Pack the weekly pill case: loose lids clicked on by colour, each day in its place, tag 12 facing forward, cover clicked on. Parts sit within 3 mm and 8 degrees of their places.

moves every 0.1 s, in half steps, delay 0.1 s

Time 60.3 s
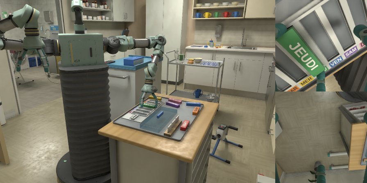C518 R381547489500600500593500537142t500418647i571541647m429541647e316515490 L518635582487595472453469417117t500566647i560466646m444467646e543530645

Li484503502m509502502
hold
Li483503502
Li483503501
hold
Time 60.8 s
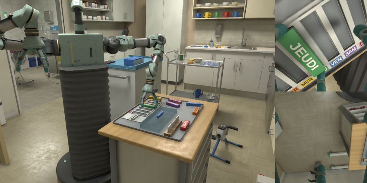C518 R381547489500600500593500537142t500418647i571541647m429541647e316515490 L518635582485594471454467418117t500566647i559467646m443467647e543529646

Lt500508500i490498503m502497502
Li492497503m501496502
Li493497503m500496502
Li494497502m499496501
Li494498501m498497500
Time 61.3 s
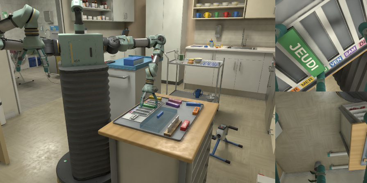C518 R380547489500600500593500537142t500418647i571541647m429541647e316515490 L518635582485594471454467418126t500574647i559464648m441464649e543529646

Li495498501m498497499
Li496498501m498498499
L497500500i497497500m498498499
L497492500i498497500m498499499
L497480500i499497499m498499499
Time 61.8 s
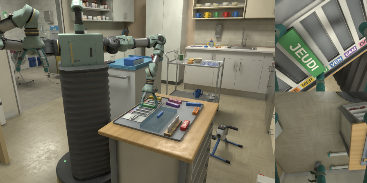C518 R381547489500600500593500537142t500418647i571541647m429541647e316515490 L518635582485594470453467418129t500574647i559464648m437462648e543529646

L499464502i500498499m499501499
L502446501499500502500i501499499
L515440504499502502500t500503500i506499499m497500500
L538440507499506502500i507500499m497499500
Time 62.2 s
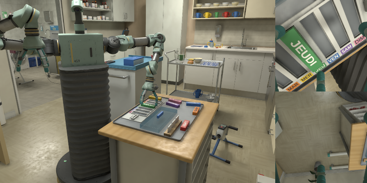C518 R381547489500600500593500537142t500418647i571541647m429541647e316515490 L518629582485594470454467418130t500574647i559461647m436462647e542526648

L567454513500510500500
L593470519499514502500
L609486521499516502500i502500500
L617492521499518502500e498504506
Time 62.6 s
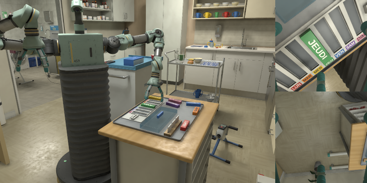C518 R380547489500600500593500537142t500418647i571541647m429541647e316515490 L529623584482594471450466420138t500577647i566461647m433461647e539518651

L619496522499518502500
L618496523499518502500
L616500522499518502500
L613504522497518500500
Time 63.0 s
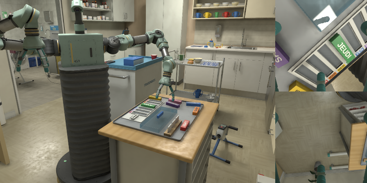C518 R381547489500600500593500537142t500418647i571541647m429541647e316515490 L549622588479594473443466426138t500577647i567461647m433461647e539520652

L599506518497516500500
L573506515497512500500
L544504510500508500500
hold
